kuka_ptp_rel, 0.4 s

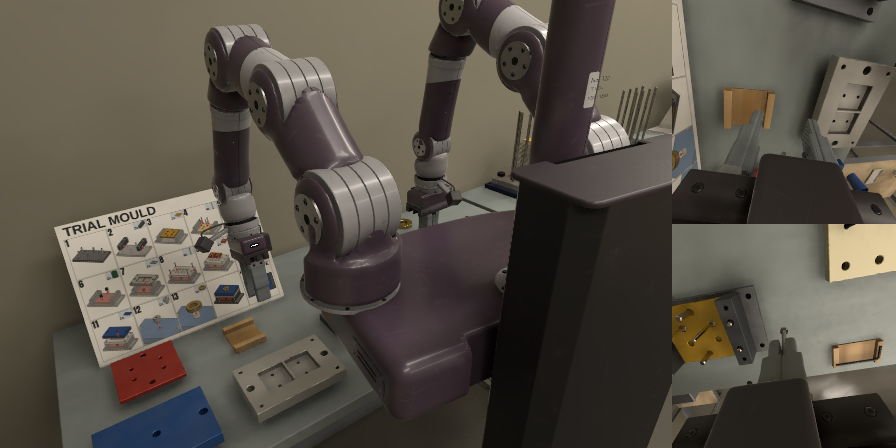R joints -6 35 15 119 -3 11 -1, 382 -158 149, 0 -1 -100, 17 -99 1, 5. L joints 10 46 18 97 0 35 -91, 394 248 121, -26 -4 -96, -95 -15 26, 45. Torso joints 866. Base. Camera -378 387 644, 83 -34 -44, -40 -91 -5

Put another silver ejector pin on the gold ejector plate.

R: PTP_REL {A1 -13.94, A2 -1.14, A3 1.39, A4 1.56, A5 0.05, A6 -1.78, A7 13.89}
R: GRIP(5.2)
L: PTP_REL {A1 -0.01, A2 0.04, A3 -0.02, A4 -0.05, A5 0.00, A6 0.04, A7 0.02}
